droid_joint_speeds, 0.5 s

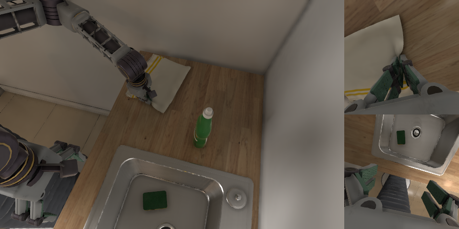R joints 100 19 -82 94 -80 100 -104, 506 32 1174, 0 0 -100, 0 -100 0, 112. L joints 49 71 -57 103 68 -89 17, 535 447 929, 4 15 -99, -21 -97 -15, 5. Torso joints 394. Camera 754 14 1625, -11 48 -87, 97 25 2

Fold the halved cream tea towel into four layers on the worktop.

[0.00, 0.00, 0.00, 0.00, 0.00, 0.00, 0.00, 0.00, 0.00, 0.00, 0.00, -0.01, 0.00, 0.00, -0.01, 1.00, 0.000]
